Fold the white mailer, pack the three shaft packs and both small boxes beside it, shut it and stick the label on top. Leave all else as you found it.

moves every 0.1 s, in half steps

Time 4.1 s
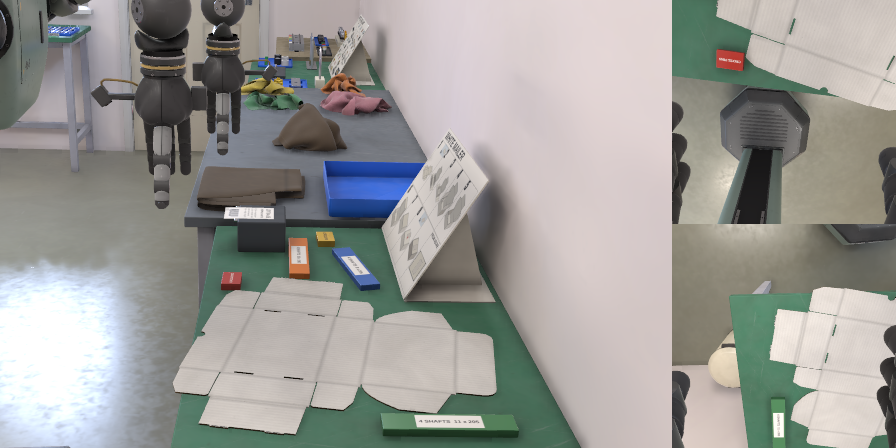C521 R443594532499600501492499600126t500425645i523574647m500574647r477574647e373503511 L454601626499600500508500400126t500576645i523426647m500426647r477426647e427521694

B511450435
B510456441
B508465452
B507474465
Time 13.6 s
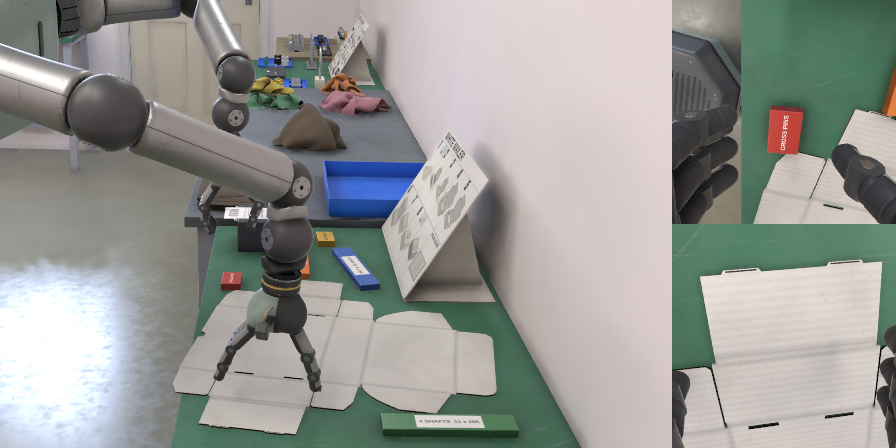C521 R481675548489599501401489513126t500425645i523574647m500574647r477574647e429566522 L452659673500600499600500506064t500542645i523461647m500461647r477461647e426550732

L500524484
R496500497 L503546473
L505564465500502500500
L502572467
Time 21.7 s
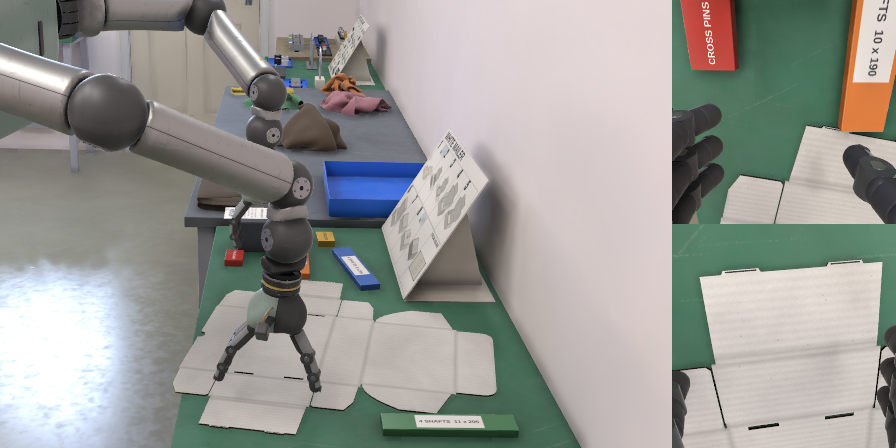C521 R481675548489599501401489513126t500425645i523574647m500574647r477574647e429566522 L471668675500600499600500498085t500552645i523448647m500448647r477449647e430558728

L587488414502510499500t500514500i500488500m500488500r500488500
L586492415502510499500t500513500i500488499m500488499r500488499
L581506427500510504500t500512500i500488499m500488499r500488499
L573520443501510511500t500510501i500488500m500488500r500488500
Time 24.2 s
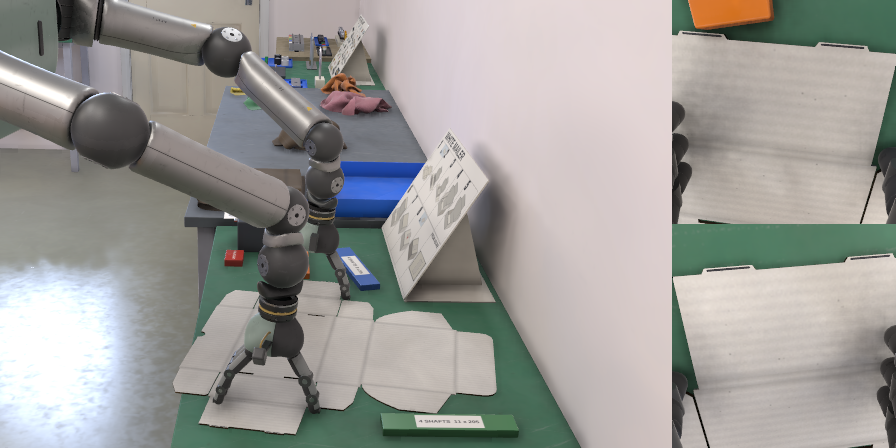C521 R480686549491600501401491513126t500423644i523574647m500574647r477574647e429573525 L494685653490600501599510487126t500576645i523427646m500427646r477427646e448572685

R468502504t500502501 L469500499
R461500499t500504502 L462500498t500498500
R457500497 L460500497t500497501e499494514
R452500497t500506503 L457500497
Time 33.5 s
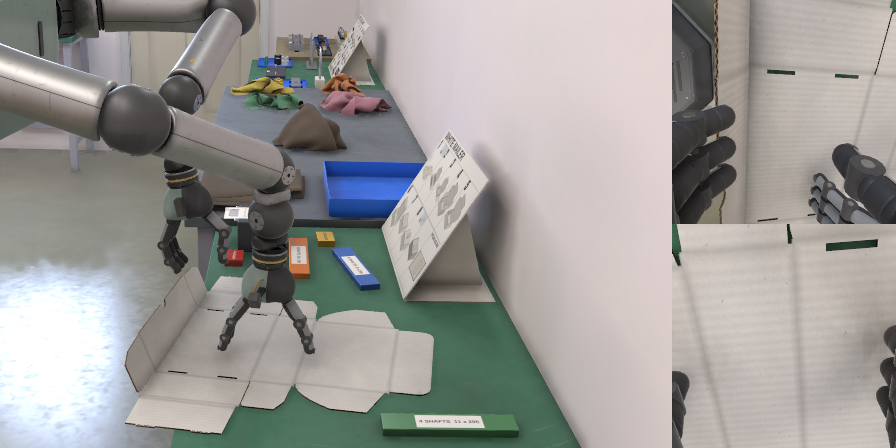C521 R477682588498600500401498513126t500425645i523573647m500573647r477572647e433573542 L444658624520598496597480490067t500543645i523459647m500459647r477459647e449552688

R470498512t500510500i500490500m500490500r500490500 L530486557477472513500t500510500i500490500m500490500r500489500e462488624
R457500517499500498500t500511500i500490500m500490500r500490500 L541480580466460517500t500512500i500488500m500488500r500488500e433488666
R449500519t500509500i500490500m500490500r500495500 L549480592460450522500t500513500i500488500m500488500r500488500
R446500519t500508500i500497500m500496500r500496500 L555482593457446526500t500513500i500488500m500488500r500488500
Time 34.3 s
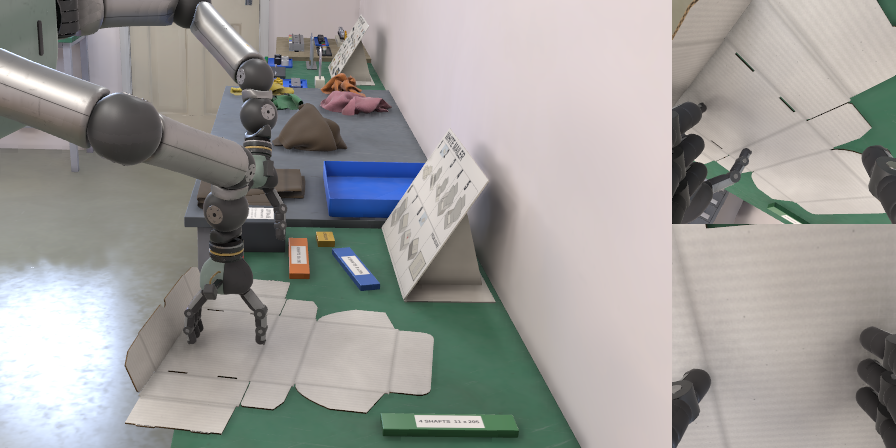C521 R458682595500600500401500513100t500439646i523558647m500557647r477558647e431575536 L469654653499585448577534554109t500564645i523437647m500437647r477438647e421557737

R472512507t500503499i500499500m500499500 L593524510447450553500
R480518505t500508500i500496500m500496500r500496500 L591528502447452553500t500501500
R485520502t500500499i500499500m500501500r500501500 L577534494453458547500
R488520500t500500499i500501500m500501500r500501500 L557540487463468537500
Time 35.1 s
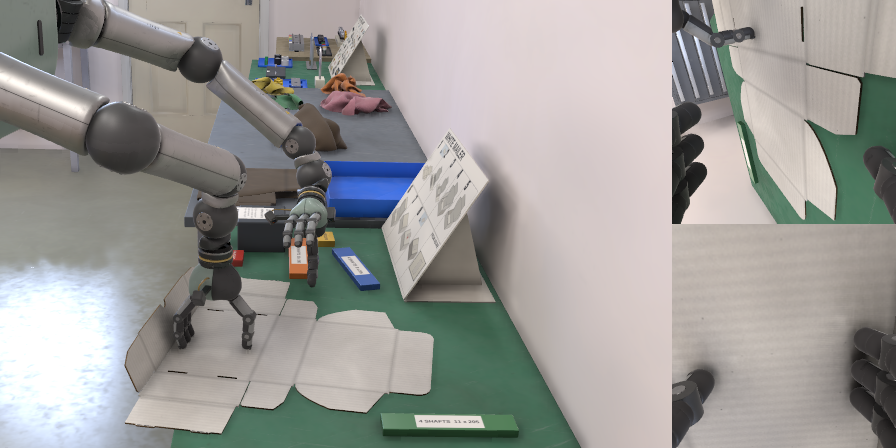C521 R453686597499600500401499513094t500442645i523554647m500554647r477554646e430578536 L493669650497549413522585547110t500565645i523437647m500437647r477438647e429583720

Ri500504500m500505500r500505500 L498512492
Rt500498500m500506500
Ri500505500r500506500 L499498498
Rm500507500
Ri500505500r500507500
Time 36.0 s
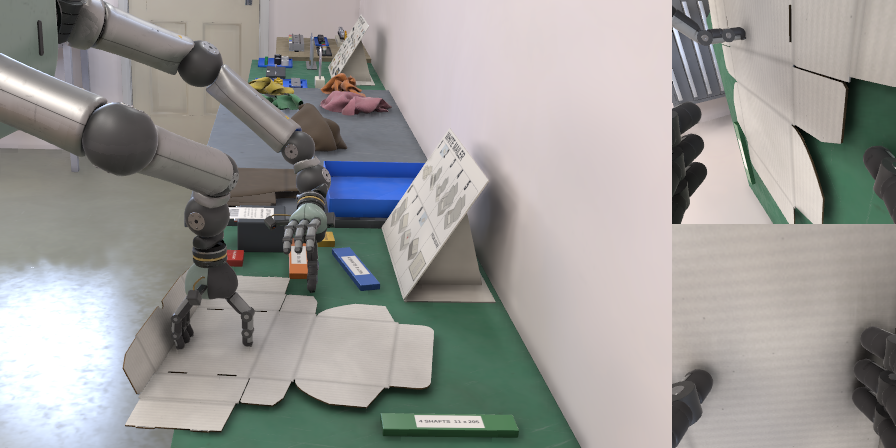C521 R453685597506600501401506513097t500441645i523559647m500556647r477556647e430578534 L493671649497549413521585547110t500565645i523437647m500437647r477438647e429584719

R486516499500500475500r500507500
R486518499499500478500i500500499
R488520500497500483500t500500501m500507500 L498498492
Ri500499500 L497498483
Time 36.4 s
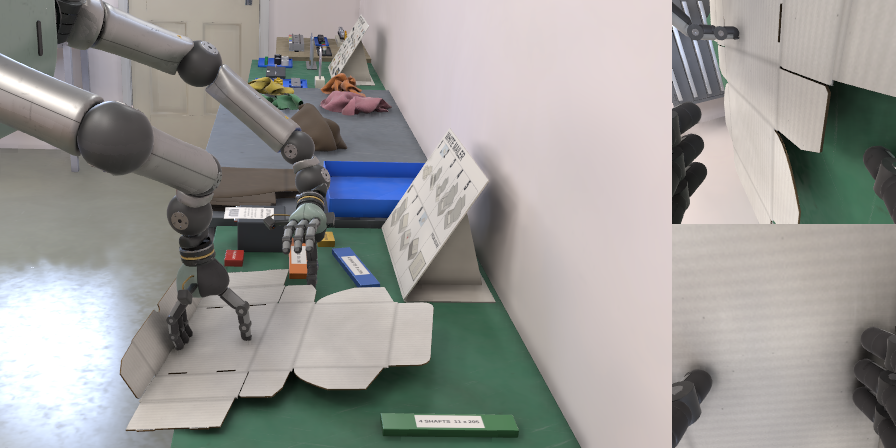C521 R452684597516599502402516513097t500441645i523559646m500556647r477556647e430577531 L492671648497549413521585547110t500565645i523437647m500437647r477438647e429584719

Ri500498500m500508499 L494498469
Rt500501500 L493498458
Rr500507500 L491492452
L492484454e506494494
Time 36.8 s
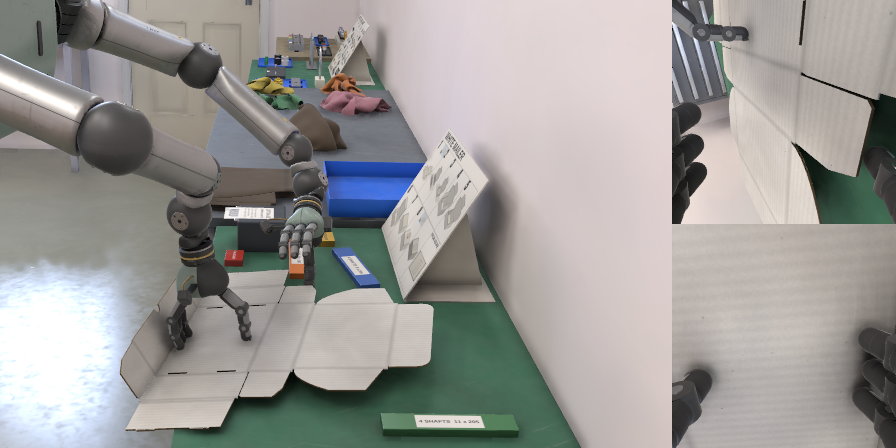C521 R452684597516599502402515513104t500440645i523557646m500562646r477556646e429577531 L491670639497549413521585547110t500565645i523437647m500437647r477438647e429585718

Rt500502500m500499501r500508500 L493472458e507486501
Ri500500501m500495501 L494466460
Rm500494501 L494478457
Rt500503500i500499501r500509500 L494492453
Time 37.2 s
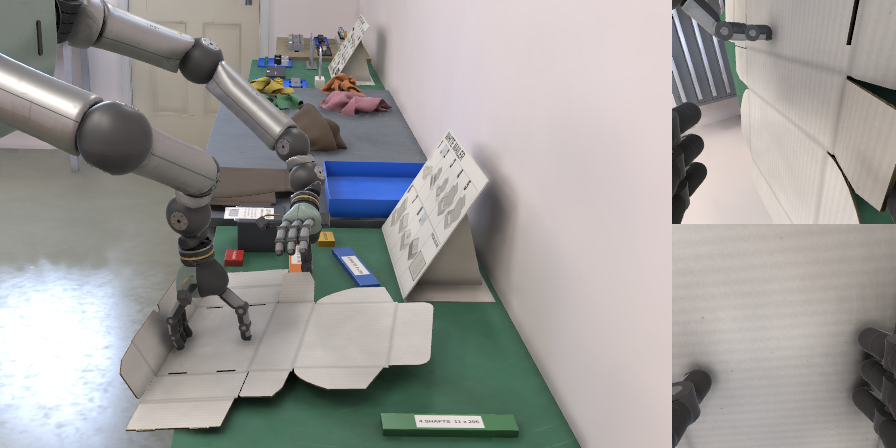C521 R452684597516599502402516513102t500440645i523557646m500560646r477556646e429577531 L490665630497549413521585548110t500565645i523437647m500437647r477438647e430583719

Rm500496500 L493510451
Rm500496500 L492522454
Rt500503500m500496500 L493522458t500499500
Rt500503500m500496500 L496514463501500497500
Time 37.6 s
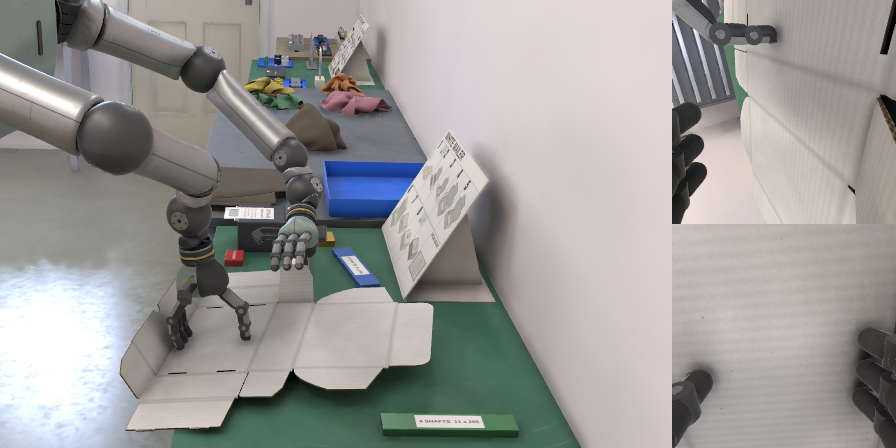C521 R452684597516599502402516513098t500441645i523557646m500557646r477556646e429577531 L489669621497549413521585548110t500565645i523437647m500437647r477438647e432587714

R495524498497502499500r500510500 L489506476502506483500
R496526497497502506500t500503501i500499501 L481504490505512465500
R496528500495500512500 L477502497508516457500t500497501
R495528498495500516500m500500501 L477500497508516457500
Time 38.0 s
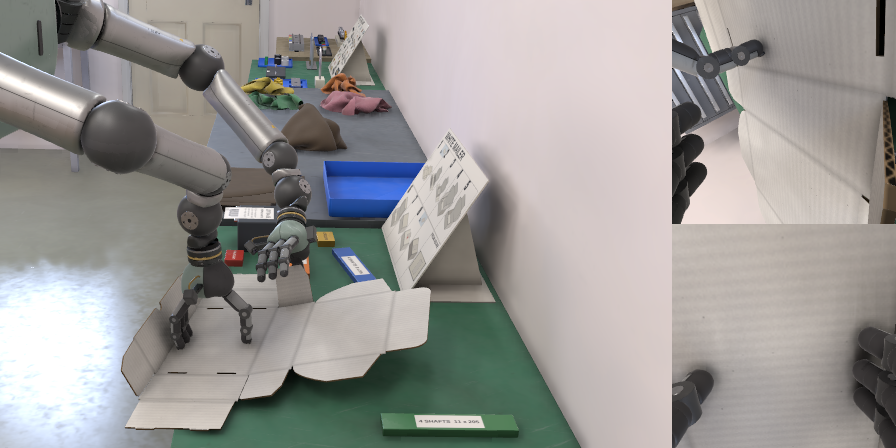C521 R453685597508600501401507513095t500442644i523557647m500554646r477557647e430577533 L485671620502553415546575548114t500569644i523437647m500437647r477438647e431586716

R495530498496500518500m500502500 L480498497508516457500t500494501
R495530498497500520500 L480498497508516457500t500492502
R494528497499500514500r500496500 L478498498509516454500t500490502e494486517
R492524498t500504501m500503500r500493500 L474498499508518452500t500489503e492486518
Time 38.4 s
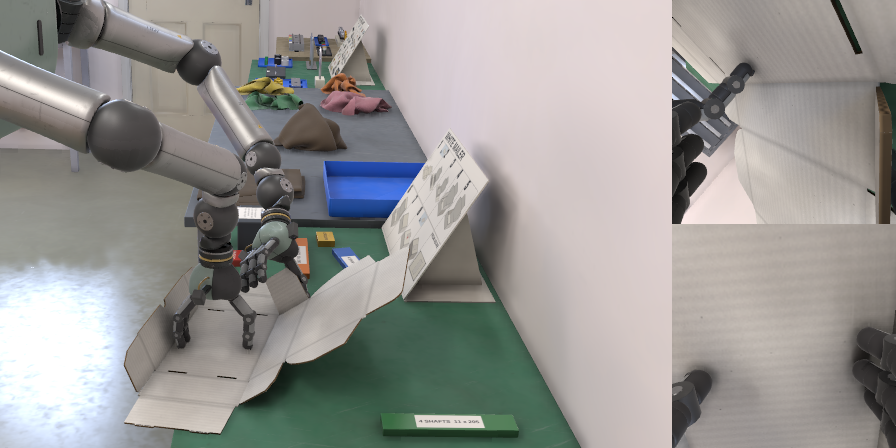C521 R453686597498600499401498514096t500441644i523556647m500555646r477563647e431578537 L480672620510556418572553545115t500570643i523437647m500437647r477438647e428584720

Rr500493500 L470500501510518448500t500488503
Rt500505502m500504501r500494500 L464504502511520441500t500487503
Rr500495500 L463504504511522441500t500487503
Rr500495500 L468506504510522444500t500487503
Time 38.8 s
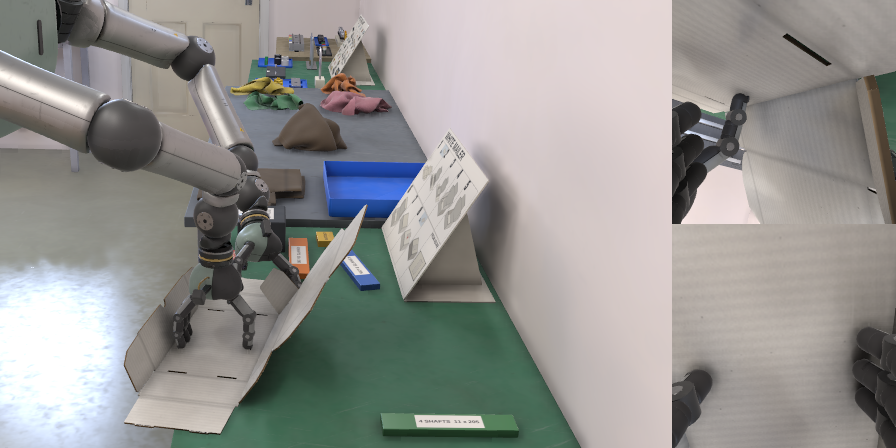C521 R453686597498600499401499514096t500441645i523556647m500555647r477557646e431578537 L474674623522556420592516536112t500567644i523437647m500437647r477438647e424583726

Rm500505500 L470510503509522447500t500487502
Rr500499500 L470512503510522448500t500488502
Rt500505501r500501500 L471510502508518457500
Rm500506500 L472506500505512472500e495506503
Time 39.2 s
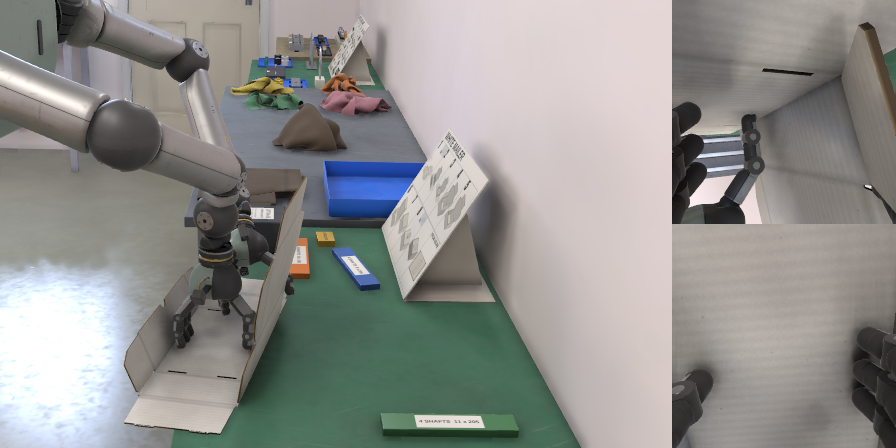C521 R453686597499600499401499514096t500441645i523557647m500555647r477555646e431578537 L470677625530551420595482524107t500562645i523437647m500437647r477438647e421585728

Rt500505501 L478510498503506485500e499506498
Rt500505501i500500499m500506500r500502501 L488514495t500493502
L490516494t500494501
Rt500505501m500507500 L492514498501502502500t500495501
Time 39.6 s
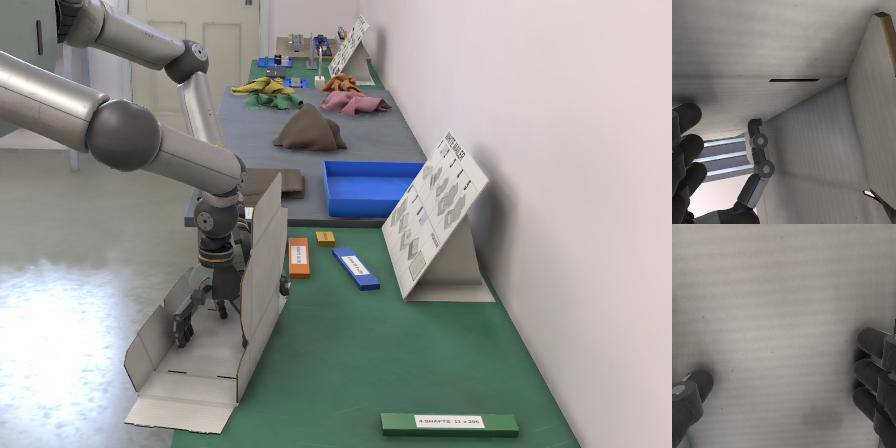C521 R453686597499600500401499514097t500442645i523556646m500557647r477556647e431578537 L469678624531550419595478523106t500561646i523438647m500437647r477438647e421586728

Lt500496501
Lt500497501i500499499
Rm500499499 L492512498t500498501
Rm500496500 Lt500498501
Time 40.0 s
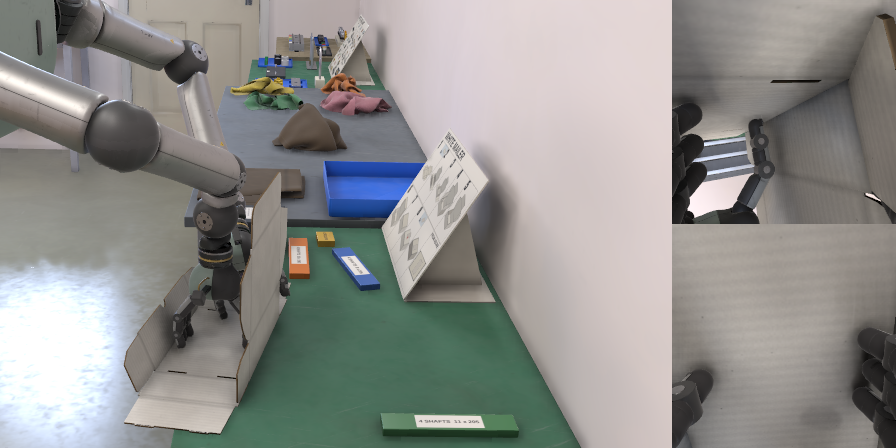C521 R453686597499600500401499514101t500441645i523556646m500560646r477556647e431578537 L469678624531550419595478523107t500562646i523438646m500437647r477438647e421586728

Rr500502500 Lt500498501
Rm500497500 Lt500498501i500498500
Rt500506501r500503500
Rm500498500 Lt500498500i500497500
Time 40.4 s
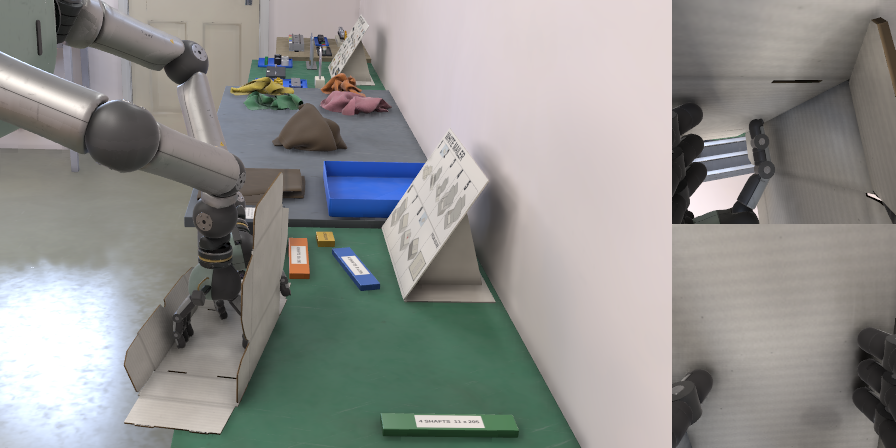C521 R453686597499600500401499514099t500441645i523556646m500558646r477556646e431578537 L468678624531550419595478523109t500564646i523438646m500437647r477438647e421586728

Rr500503501
R490518499t500505500i500496500m500496500r500497500
R490506499t500507500i500493500m500493500r500493500 Li500496500
R491492491500500504500t500510500i500490500m500491500r500490500 Lt500498501
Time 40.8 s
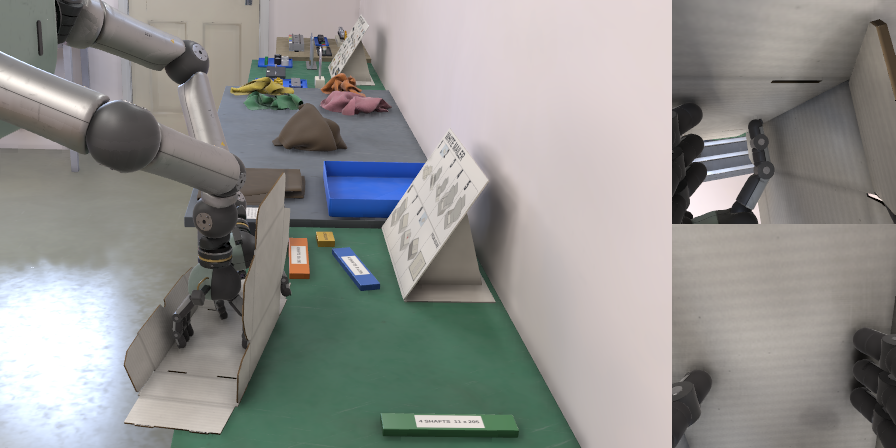C521 R453686597498600500401498513093t500442644i523552646m500553646r477552646e431578537 L469678624530550419595479522109t500564645i523438647m500437647r477438647e421586728

R495480471505500502500t500514500i500489500m500489500r500488500 Li500496500
R498472448514500497500t500510500i500494500m500489500r500494500
R497470426519500494500t500507500i500494500m500494500r500494500
R497474408521502493500t500505500m500495500
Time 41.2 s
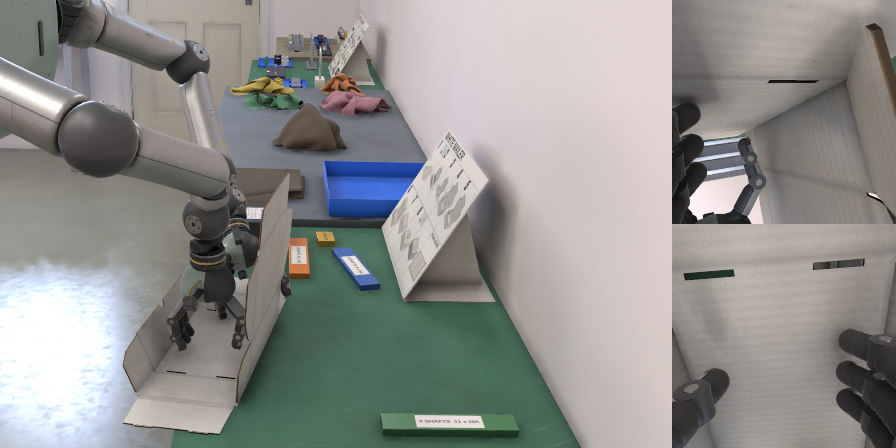C521 R452680585501599511401500514072t500453645i523544646m500543646r477543646e426575520 L469678624530550419595479522109t500565645i523436647m500437647r477438647e421586728

R495484397519502496500t500501500i500495500m500496500r500495500
R493492389517500497500t500496500i500499500m500499500r500499500e431482390 Lt500498500
R491498386517498497500t500499500i500499500m500499500e429478402
R492500383515500498500t500503500e423484412
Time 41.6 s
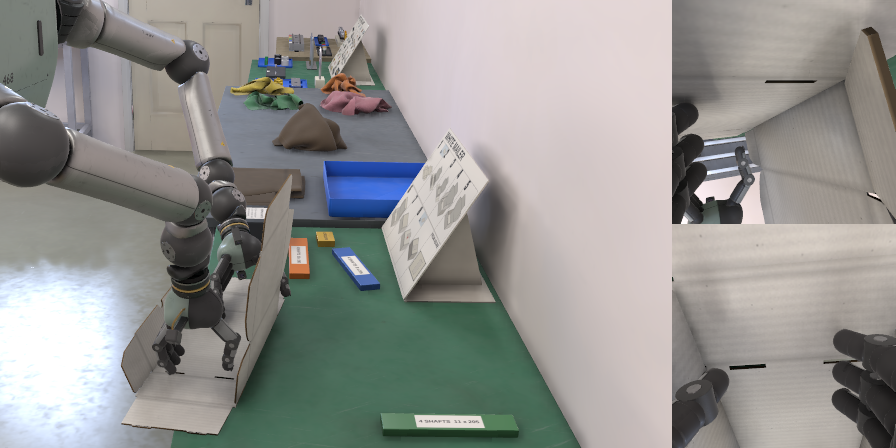C521 R451679561503597523401500514070t500453645i523541646m500541646r477541646e411570496 L468678624530550419595479522109t500564645i523436647m500437647r477438647e421586728

R497502389513500499500t500509500i500496500m500496500r500496500e432488432
R512502404511500499500t500501500i500500501m500500501r500500501 Li500500499
R545502438508500498500t500502500m500501500
R564502475509500500500m500502500r500502500
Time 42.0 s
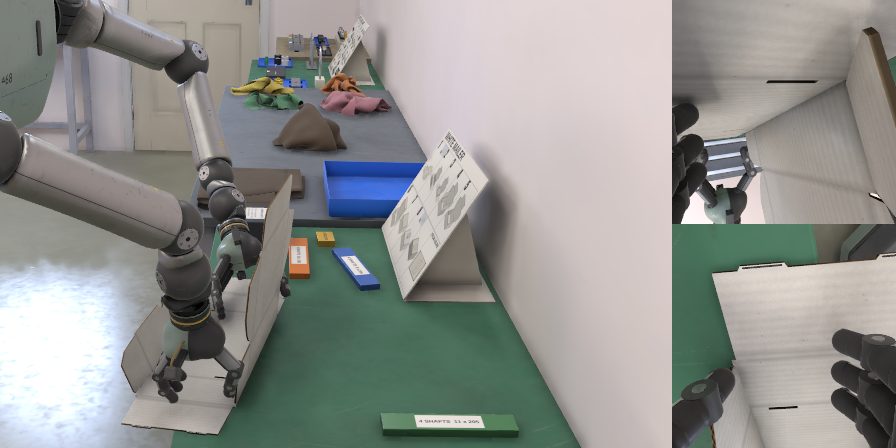C521 R457679544505595531401500514066t500457645i523541647m500540647r477541647e401569486 L468678624530550419595479522110t500565645i523436646m500437647r477438647e421586728

R552502515515500498500
R525504541523500496500 Li500500501
R489504550525500495500 Li500501501
R459502546519500496500
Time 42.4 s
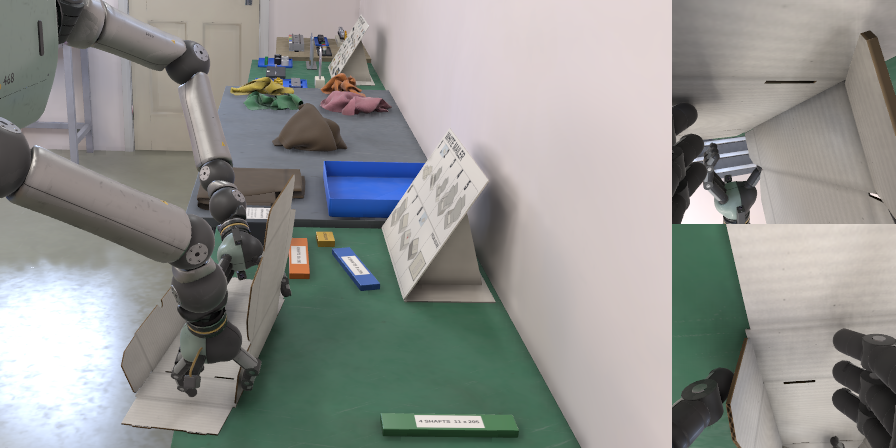C521 R460680552506589545401500514066t500457645i523541647m500541646r477541646e402572488 L468678624530550419595479522110t500565645i523435646m500437647r477438647e421586728

R442500539512500498500 Li500502501
R439500539511500499500 Li500502501
R447502548509500500500
R461502561508500498500 Lt500498501
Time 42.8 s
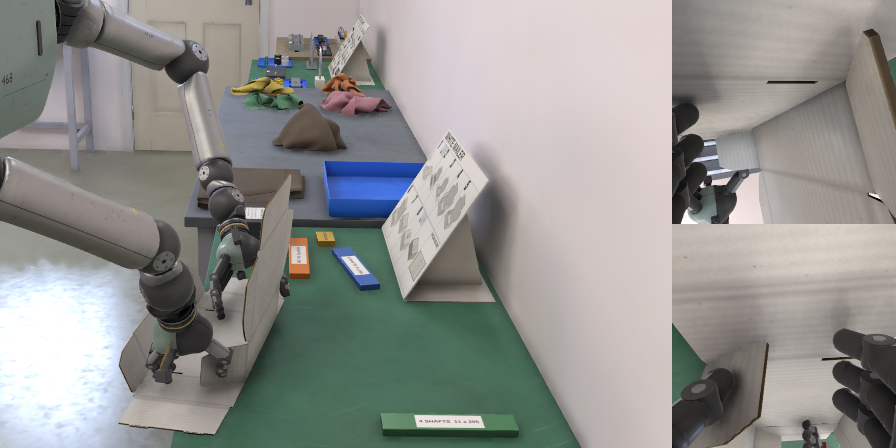C521 R449680562507585551401500514067t500456645i523541647m500541646r477541646e396575484 L468678624530550419595479522110t500565645i523436646m500437647r477438647e421586728

R479502569506500499500 Li500502501
R499500572e532514528
R522498568t500502500e545510539
R538498559e548512544 Li500503501
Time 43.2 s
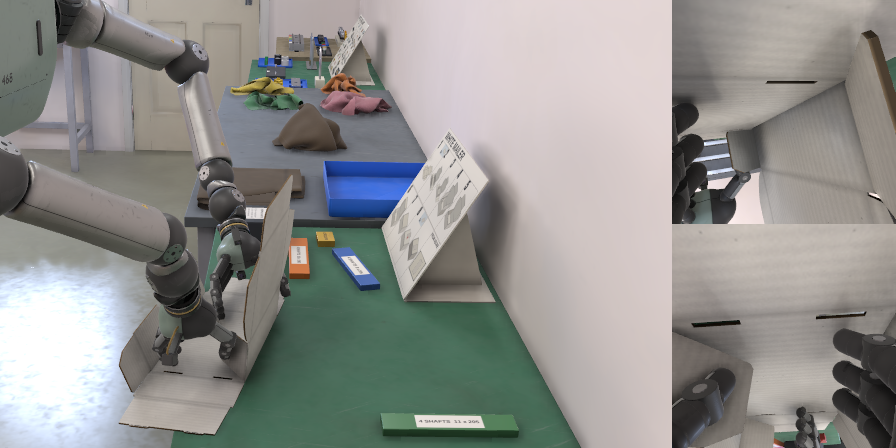C521 R451680577508584553401500514065t500458645i523541647m500541646r477541646e401578489 L468678624530550419595479522110t500565645i523436646m500437647r477438647e421586728

R541500544e541510541
R537498530
R521498513 Li500504501
R505498502t500499500
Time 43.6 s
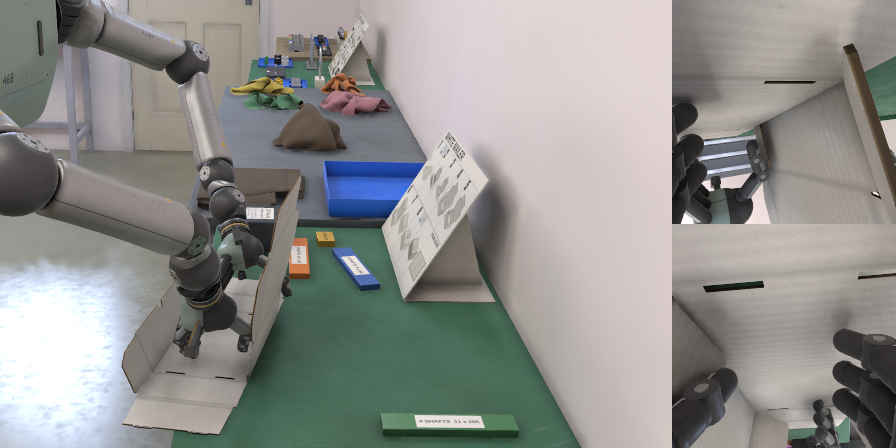C521 R457680582508584553401500514065t500459645i523541647m500541646r477541646e407580495 L468678624530550419595480522111t500566645i523435646m500437647r477438647e421586728

Lt500496501
Lt500495501i500505502
R494500494
R473500481t500498500 Lt500495501i500506502
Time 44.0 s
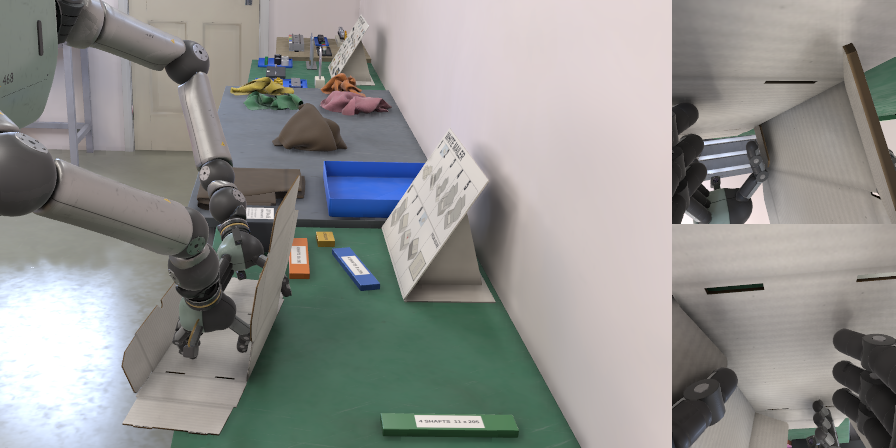C521 R456680581508584553401500514065t500459645i523541647m500541646r477541646e407580495 L468678624530550419595480522111t500566645i523436647m500437647r477438647e421586728

R454500464 Lt500496501i500503501
R448498440500500500500 Lt500494501m500501500r500501500
R455498420496500500500 Lt500491502i500505501m500503501r500503501
R469498403486500503500 Lt500492502i500504501
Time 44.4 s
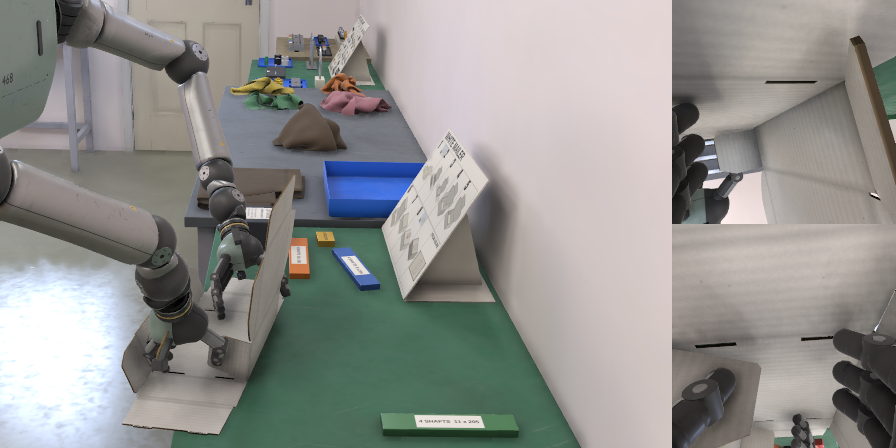C521 R446680567508586551401501514066t500457645i523541647m500541646r477541646e397577485 L468678624530550419595480522107t500564645i523436647m500439648r477439647e421586728

R481496396480500505500 Lm500502500r500502500
R486496393475500505500e480462477 Lt500495501
R482496398477500504500e482466480
R467496417480500502500 Lt500497501i500503501m500499500r500499500
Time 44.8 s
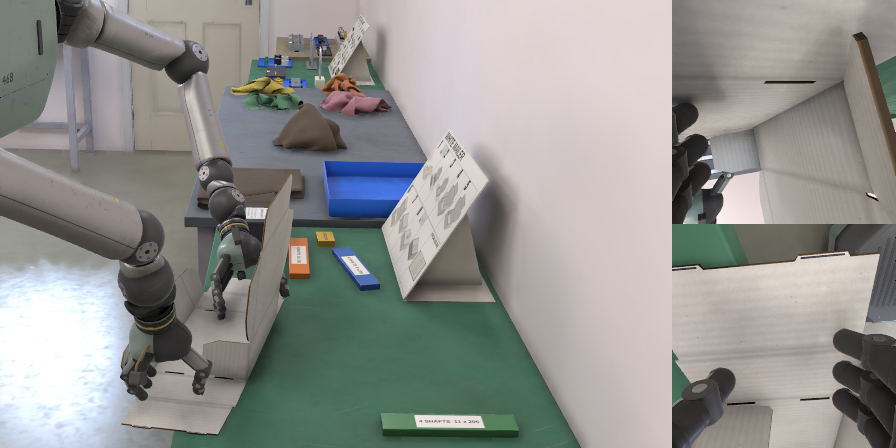C521 R442679544506593536401500515066t500457645i523541647m500541646r477541646e391570479 L468678624530550419595479522105t500563645i523435647m500440647r477441647e421586728

R445498446485500502500 Lt500498501m500498500r500498500
R424498479 Lt500499500i500502500
R416500506 Lt500499500m500498499r500498499
R438504528509498500500 Lt500499500
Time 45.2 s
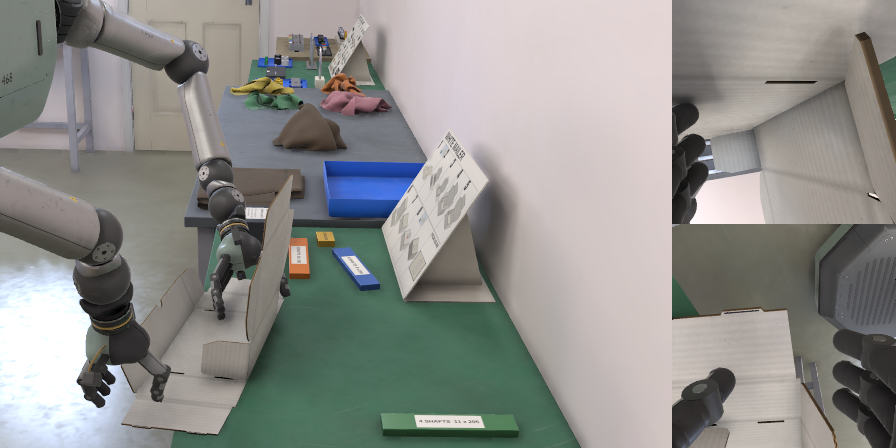C521 R426680541505595532401500514066t500457645i523541647m500541646r477541646e381568474 L468678624530550419595479522109t500564645i523436646m500438647r477439647e421586728

R469508543518498499500 Lt500499500i500501500
R506510547521500497500 Lt500499500m500499500r500499500
R534508540519500496500 Lm500499500
R550504520511500499500 Lt500499500
